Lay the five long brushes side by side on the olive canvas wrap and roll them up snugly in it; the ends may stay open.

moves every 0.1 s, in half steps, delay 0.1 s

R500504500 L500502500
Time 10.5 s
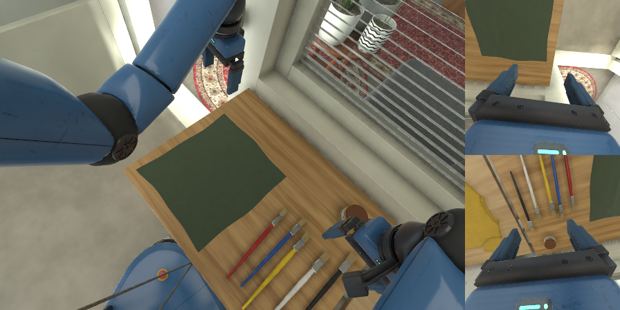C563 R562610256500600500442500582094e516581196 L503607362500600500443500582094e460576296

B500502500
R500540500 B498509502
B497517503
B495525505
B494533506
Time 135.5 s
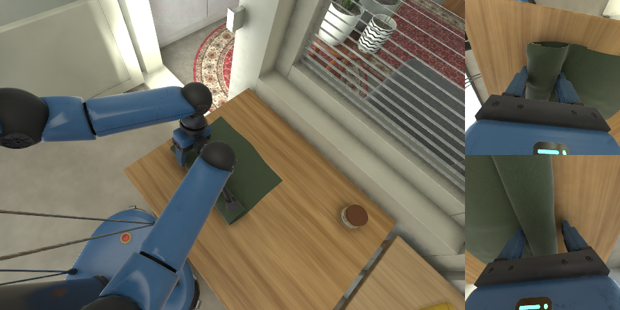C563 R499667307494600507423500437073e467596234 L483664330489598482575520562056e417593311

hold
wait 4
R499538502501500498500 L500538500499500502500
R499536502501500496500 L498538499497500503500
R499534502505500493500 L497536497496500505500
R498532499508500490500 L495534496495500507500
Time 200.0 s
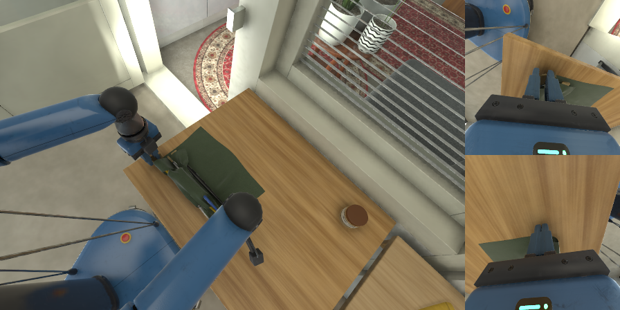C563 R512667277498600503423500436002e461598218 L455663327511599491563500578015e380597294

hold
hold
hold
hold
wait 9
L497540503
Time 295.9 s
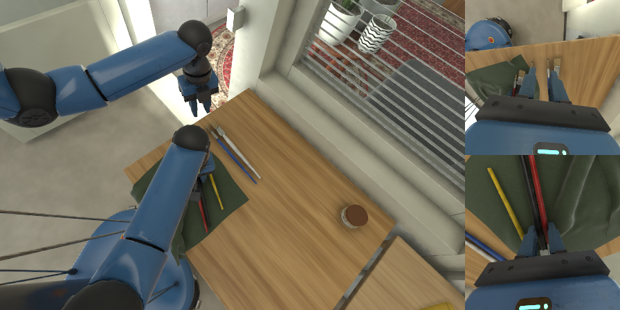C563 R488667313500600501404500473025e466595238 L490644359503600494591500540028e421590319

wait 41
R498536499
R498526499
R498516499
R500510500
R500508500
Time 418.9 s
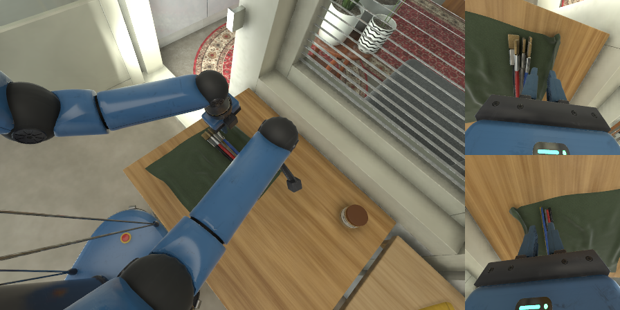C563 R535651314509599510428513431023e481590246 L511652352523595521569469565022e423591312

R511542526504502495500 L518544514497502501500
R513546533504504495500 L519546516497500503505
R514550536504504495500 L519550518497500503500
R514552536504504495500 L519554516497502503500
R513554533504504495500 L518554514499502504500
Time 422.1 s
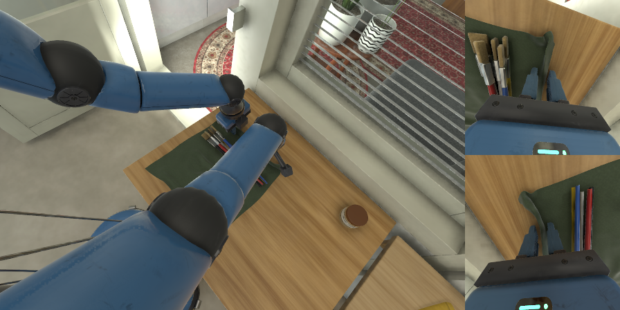C563 R542666332518597516426524437022e491577264 L519666359518597516572476565022e442578322

L500540500
hold
hold
R500540500500500500495 L500540500500500500493
R500542500 L500540500500500500493
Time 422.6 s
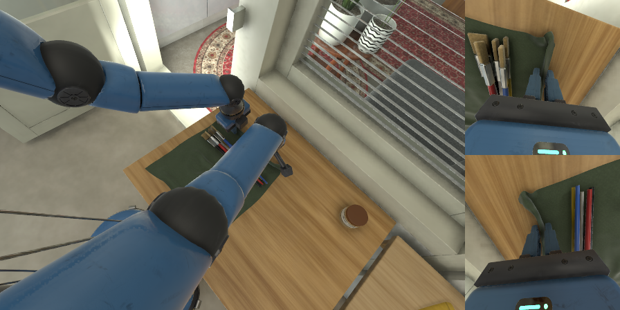C563 R542666332518597516426524437014e491577264 L519666359518597516572476565014e442578322

R500542500500500500495 L500542500500500500495
hold
R500542500
L500540500
hold
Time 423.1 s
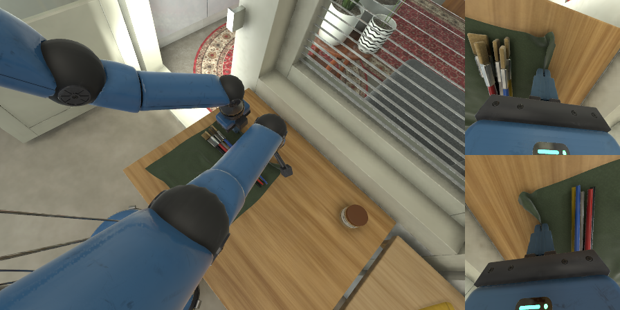C563 R542667332518597516426524437002e492576265 L519666359518597516572476565001e443578322

hold
R498536499 L500534500
R498530499 L499526497
R497522497 L497518497
R494518493 L496514494
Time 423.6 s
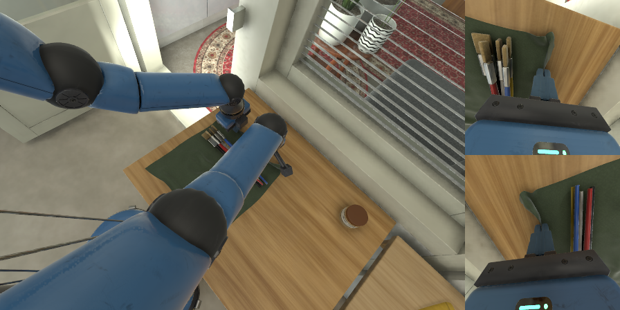C563 R542666332518597516426524437002e491578264 L519664359518597516572476565001e442579322

R492518493 L492514493
R493518495 L490516494
R493520495 L490520494
R491526494 L492524493
R495532496 L495530496
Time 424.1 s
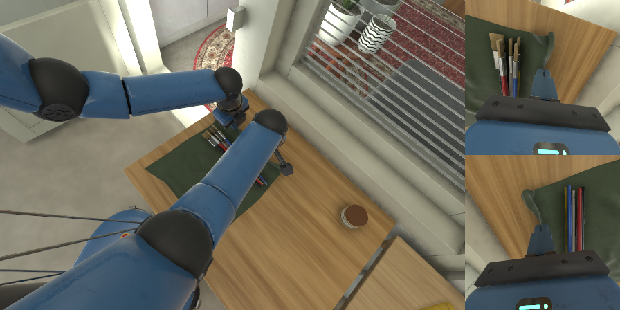C563 R540660330518597516426524437002e487582258 L516658357518597516572476565001e435584319

hold
L500540500
hold
hold
R500538500
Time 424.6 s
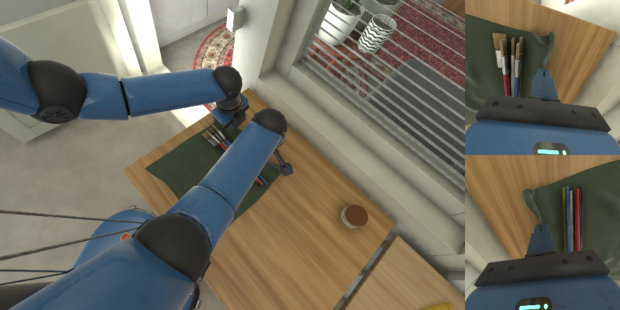C563 R539659330518597516426524437002e486583257 L516657356518597516572476565001e434584318

hold
hold
hold
hold
hold
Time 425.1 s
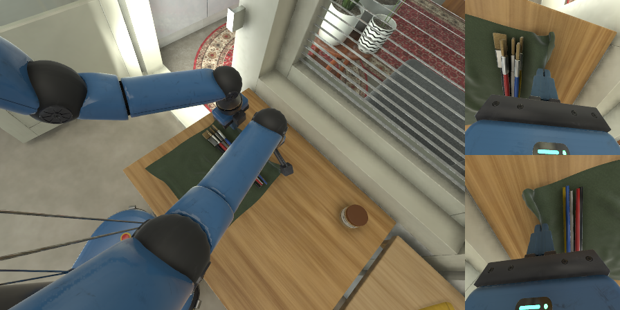C563 R539659330518597516426524437002e486583257 L516657356518597516572476565001e434584318

hold
hold
hold
hold
hold
hold
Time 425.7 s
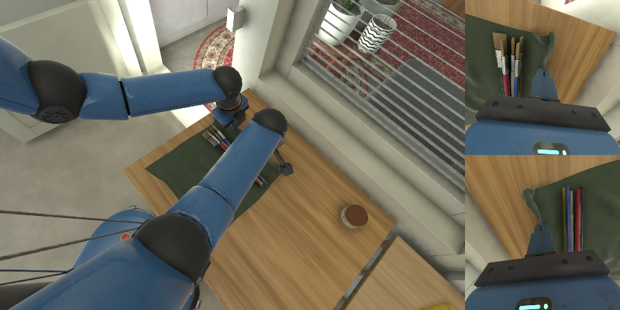C563 R539659330518597516426524437002e486583257 L516657356518597516572476565001e434584318

R495532496 L495532496
R488526491 L488526491
R485524490503500497500 L487524489503500497500
R484524487505500493500 L486526486505500493500
R484526487506500491500 L484530485507500492500
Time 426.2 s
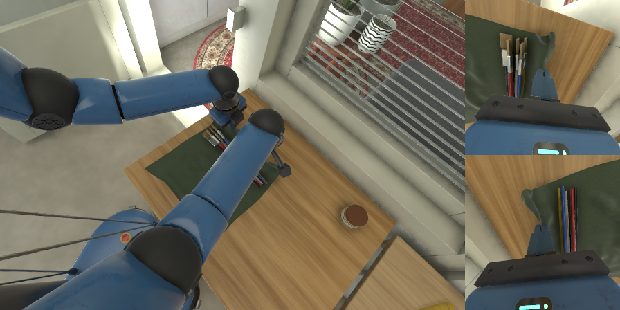C563 R537657328519597517427526437002e483586254 L514655355519597517571474565001e431587316

R484530487508500490500 L484532487510500491500
R484532487510500491500 L484534487511500489500
R484534485511500489500 L482534486509500488500
R482536485510500487500 L482536486511500489500
R482540486510500487500 L482536485511500487500
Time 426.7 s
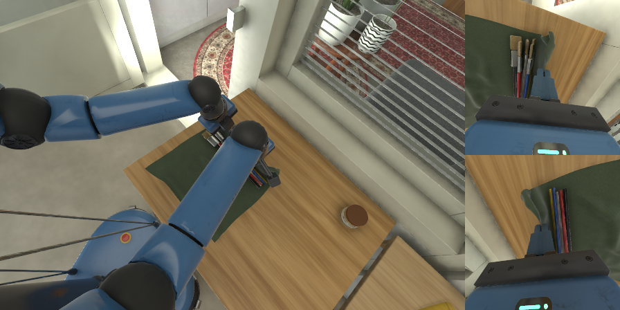C563 R532654324528593525430538440002e475592244 L509653351528592525568462562001e419592310

R482542485512500485500 L482540485513500484500
R483542483515500482500 L482542486515500482500
R482544486515500482500 L484544487517500483500
R485548490515500482500 L485544490515500482500
R489552489515500482500 L487548490515500482500
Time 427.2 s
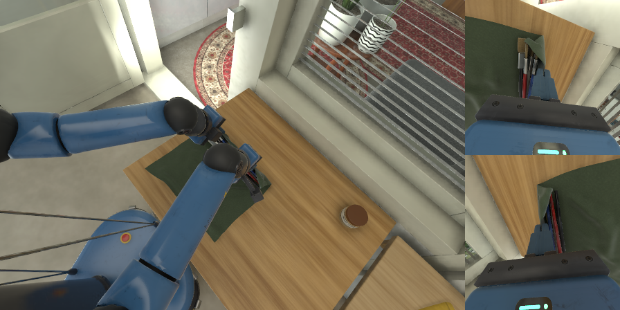C563 R528655320541584536436555446002e467596231 L504653347541583537561444556001e406596304

R489554489515500482500 L487550490515500484500
R491554490513500484500 L488550491515500484500
R490554492512500485500 L490550492514500486500
R492552493511500487500 L493550495511500487500
R495550496509500488500 L495548496508500490500
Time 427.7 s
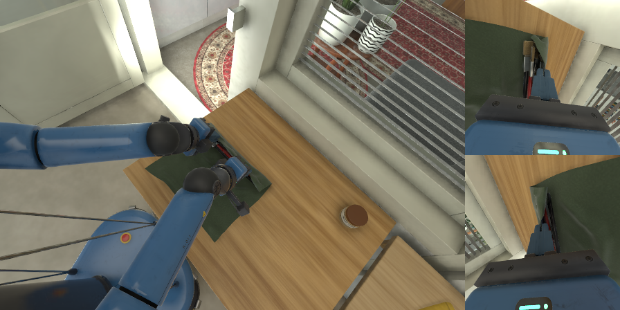C563 R525659318553571546446570454002e462597223 L501656344552570548552429547001e396597301

R496548499505500493500 L497544497505500493500
hold
hold
hold
hold
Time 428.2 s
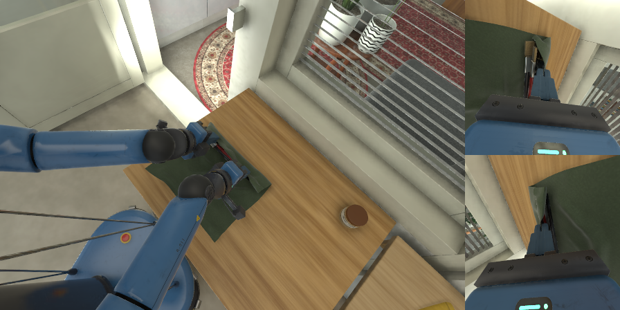C563 R524660317556567548449574456002e461597221 L501657344555567550549426545001e394598301

hold
hold
R499544497503500497500 L497542497503500497500
R497548497507500494500 L491546494506500496500
R495550496507500494500 L490548492507500494500
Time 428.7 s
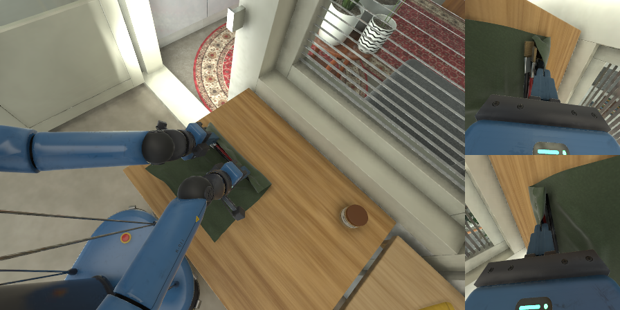C563 R524661317557566549450575457002e461597221 L500657344556565551548424544001e394598301

R495548496505500493500 L492546493507500494500
R497548497 L495544496504500495500
R499546497501500498514 L497542497501500498515
R500546500500500500507 L498540499500500500508
hold
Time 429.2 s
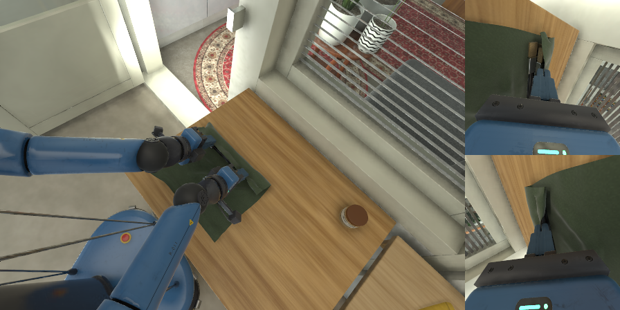C563 R523662316560562551453579460002e460598220 L499659342558561553545421542001e392598300

R500540500
L500540500
hold
hold
hold
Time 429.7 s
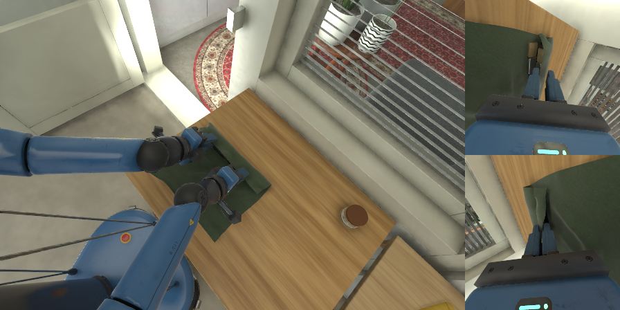C563 R523663316560562551453579460008e460598220 L499659342558561553545421541016e392598300

hold
hold
R500540500500500500504
R498538499
L498538499
L498538499500500500506
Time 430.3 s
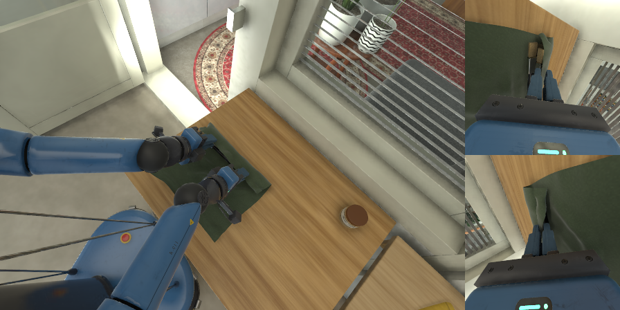C563 R523663316560562551453579460008e460598220 L499659342558561553545421541009e392598300

hold
hold
hold
L500540500500500500506
L500540500500500500497
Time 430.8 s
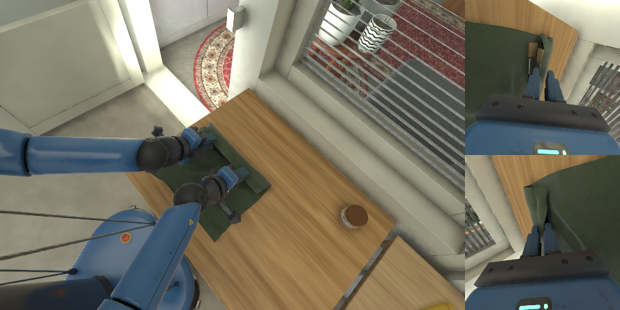C563 R523663316560562551453579460012e460598220 L498658342558561553545421541015e391598300

hold
hold
hold
R495538496 L497538497
R492536493 L492534493
R489534489 L488534491
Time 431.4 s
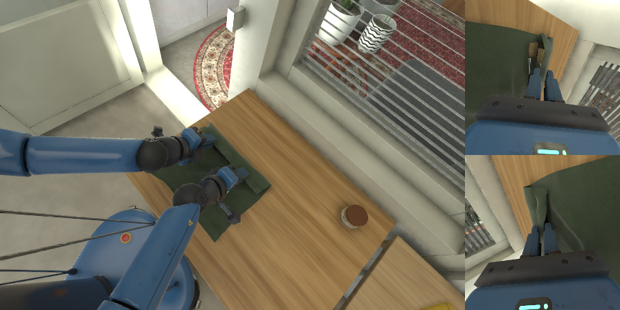C563 R523662316560562551453578460012e460598219 L498658342558562553545421542012e391598300

R485532488 L487534489
R484532485497500501500 L485532488499500502500
R484530485497500503504 L482532486497500503504
R482524486495500507500 L481530484493502506500
R477522482492500510508 L479530481492500510508
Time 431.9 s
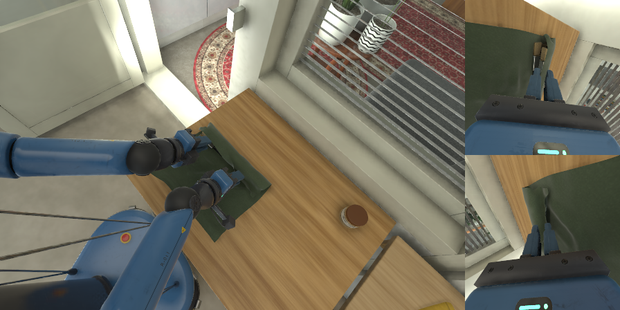C563 R519660312558564550451577458013e458598215 L494656338557563552547423543014e386597299

R478522480489500511500 L479532481489500511500
R478522480489500513500 L482532485489500513500
R481524484490500513500 L484532487489500511500
R485530490491500512500 L487534489490500509500
R491536494 L493538495495500507500
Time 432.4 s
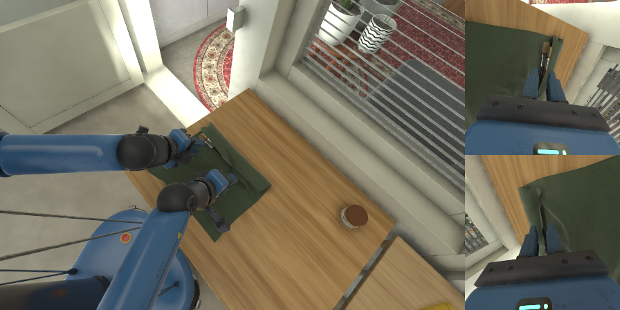C563 R513655307551574544443567452020e457597210 L489654334550574545554432550020e382597299

R498538499499500502505 L498538499499500504505
R500540500500500500500 L500540500
hold
R500540500500500500497
L500540500501500498497
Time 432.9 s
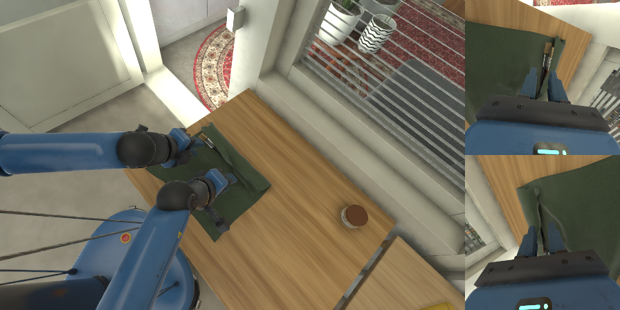C563 R512655307549576543442565451025e456597209 L488654334548576544556435551025e383597299

hold
R500538500500500500507 L498540499500500500500
L500540500500500500507
hold
hold
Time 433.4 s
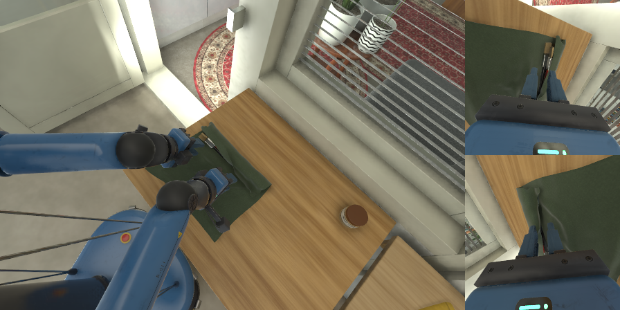C563 R512655307549576543442565451022e456597209 L488654334549575544556434551022e382597299

hold
hold
hold
R493538495496500505500 L491538494496500505500
R487538489492498510505 L485536490492498510505
R483536483489498513500 L478534485488498515500
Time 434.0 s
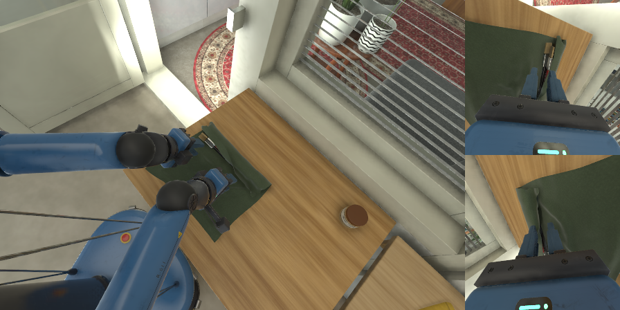C563 R511655307548577542441564450022e456597209 L488654333548576543556436552022e382597299

R480534479485498516504 L474534479485500518500
R476536478481498521500 L471536476482498519500
R473538476480498522500 L469538475479498520500
R470538473480498522500 L467540474479498522500
R469540470478498524500 L465542473478498524500
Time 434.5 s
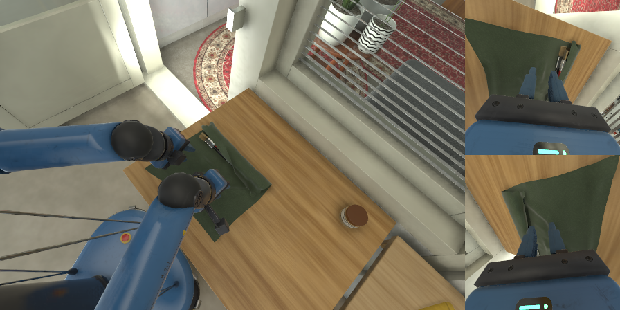C563 R505654301534589530433545441026e456597210 L480652328534589531565454561027e382597299

R469542470478498524500 L466544472478498524500
R470544471480498524500 L466546472478498524500
R472548472480498522500 L468550472480498522500
R475550475482498519505 L471552476482496519500
R478554480485498516500 L476552480483498515500
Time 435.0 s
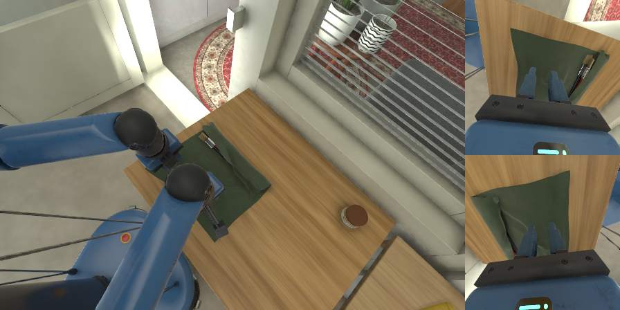C563 R497655293512598513428518433026e457597213 L471654320513598513570482569027e385597299

R481554484486498514500 L479554483487498512500
R484554485489498511500 L481556484489498511500
R489554489493500508497 L484554487493500508500
R492554493496500505500 L488552491495500507500
R493550495497500503500 L493550495
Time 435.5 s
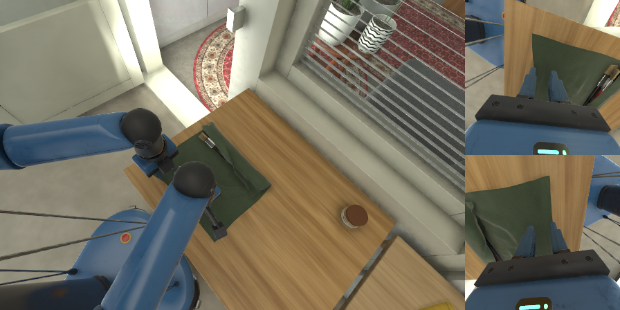C563 R492659289501600502428502431031e459598216 L466658316502600501570497571027e386597299

R497546497 L498544499497500501500
hold
L500540500
hold
hold
R501550503500502500500 L500550500500496500500
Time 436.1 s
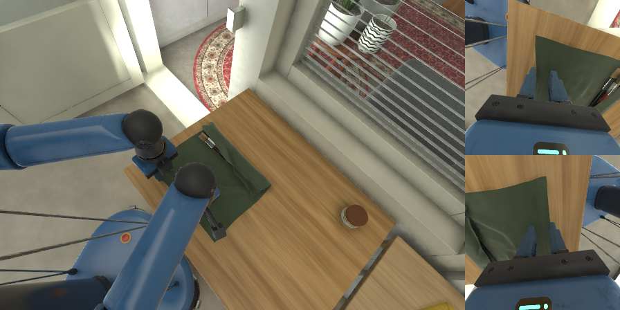C563 R492660288499600500428500431028e459598216 L465659315500600499570500571027e387597299

R501560503500504500500 L499560502500492500500
R502562501 L501564503
R502560501 L504562501
R502558501 L502558501
R503554499 L500556500
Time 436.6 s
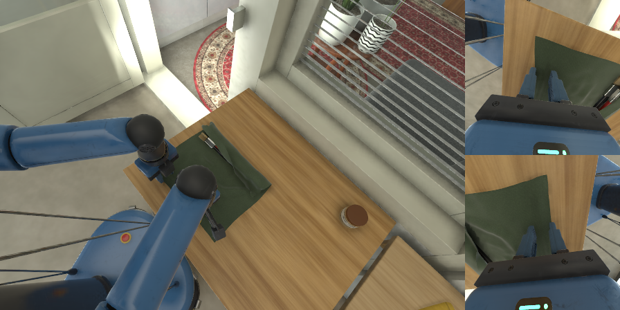C563 R492665288499600500426500432028e459598217 L465664315500600499568500574027e388598299

R501550498 L500552500
R500546500 L498546499
L500542500
hold
L500540500
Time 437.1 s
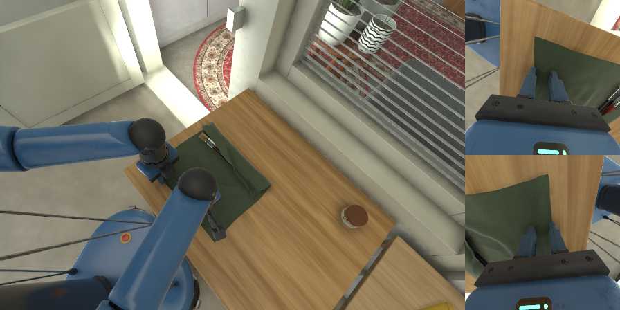C563 R492667288499600500426500432028e460598218 L465667316500600499568500573027e388598299

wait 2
R500542500 L500540500
R500544500 L500542500
L500544500
R500542500 L500544500
R500544500 L500544500
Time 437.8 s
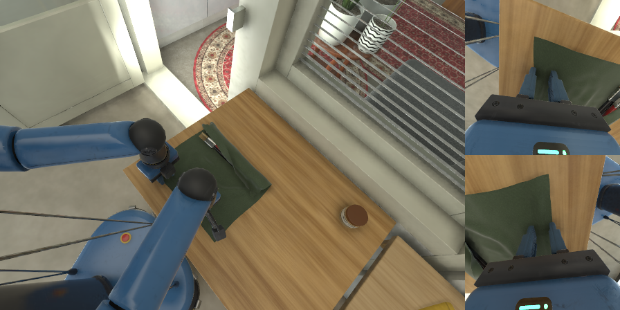C563 R492668288499600500426500432028e460598218 L465667316500600499568500573027e388598299

R500544500500500500472 L500544500500500500490
R500544500 L500544500500500500490
L500544500500500500490
hold
L500544500500500500491
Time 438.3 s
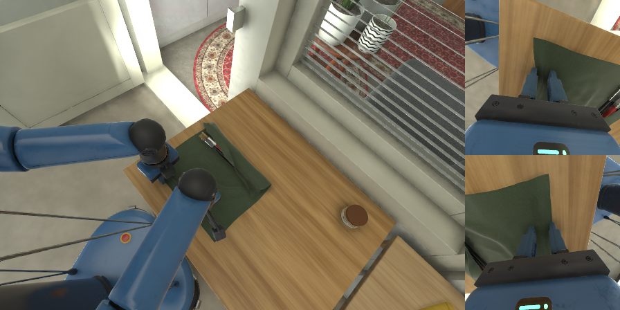C563 R492668288499600500426500432026e460598218 L465667315500600500568500574018e388598300

L500544500500500500491
L500542500500500500493
R500542500
L497544501500500500495
hold
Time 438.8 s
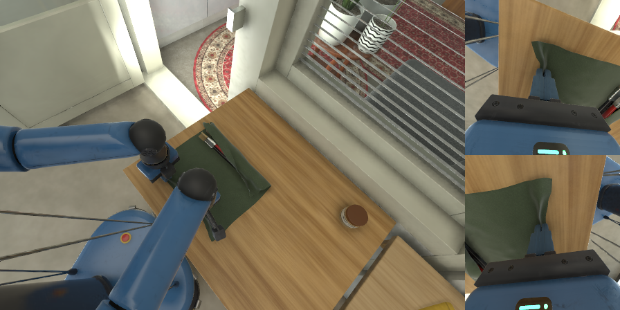C563 R492668288499600500426500432002e460598218 L465667315501600500568500574003e388598300

R501544498 L498544499
hold
hold
R499532497 L497534501499500502500
R497520497 L497522501
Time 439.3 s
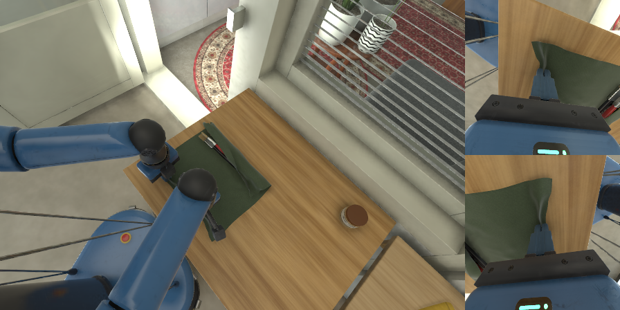C563 R492668288499600500426500432002e460598218 L465667315501600500568499574002e388598300

R494512498 L500512500
R495508496 L498508499
R497506497 L500508500
R498510499 L500510500
R498522499 L500522500
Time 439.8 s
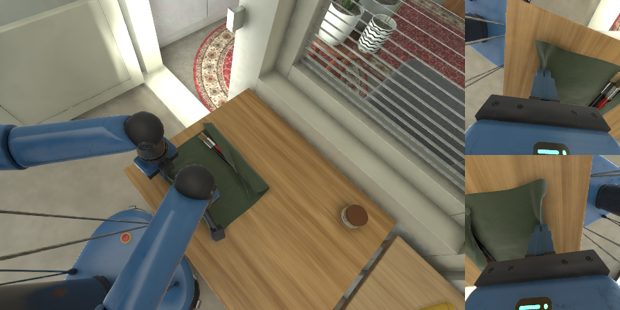C563 R491661288500600500426500432002e459598216 L465661316500600500568500574002e387598299

R500534500
R500540500499500502500
hold
hold
hold
